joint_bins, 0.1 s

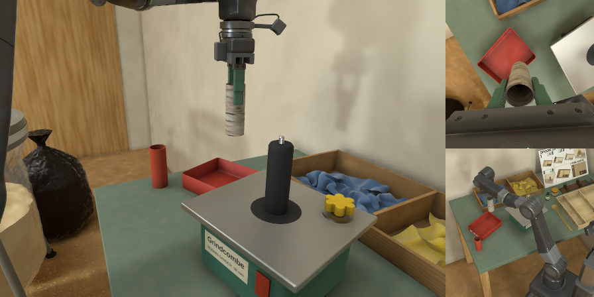R joints 0 33 49 0 98 -135, 620 -61 259, -1 0 -100, -70 -72 1, 42. Torso joints 337. Camera 84 -404 377, 77 54 -35, 58 -82 1

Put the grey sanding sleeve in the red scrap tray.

125 132 130 128 122 131 75 128
